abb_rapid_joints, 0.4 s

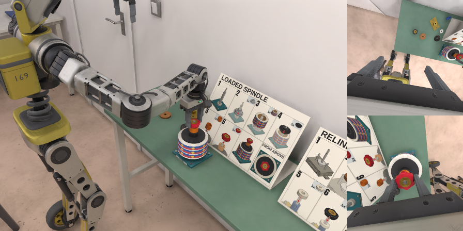R joints 47 75 -47 93 80 -92 -75, 409 -455 171, 0 0 -100, -100 1 0, 47. L joints 129 7 -95 73 -53 101 -112, 404 -12 471, 0 0 -100, 0 -100 0, 110. Torso joints 472. Base. Camera -264 -1153 893, 51 63 -58, 78 -63 0
T_ROB_R: MoveAbsJ [47.1,75.1,-46.9,93.4,80.1,-92.0,-75.4], vmax, fine, tool0;
T_ROB_R: g_MoveTo 46.7;
T_ROB_L: MoveAbsJ [128.8,7.4,-94.7,73.0,-53.1,101.4,-112.1], vmax, fine, tool0;
T_ROB_L: g_MoveTo 110.0;
Set_torso [471.5];
Set_base [0.0,0.0,0.0];

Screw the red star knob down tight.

T_ROB_R: MoveAbsJ [48.9,75.6,-49.3,93.4,80.8,-91.2,-48.4], vmax, fine, tool0;
T_ROB_R: g_MoveTo 36.9;
T_ROB_L: MoveAbsJ [128.8,7.4,-94.7,73.1,-53.1,101.3,-112.1], vmax, fine, tool0;
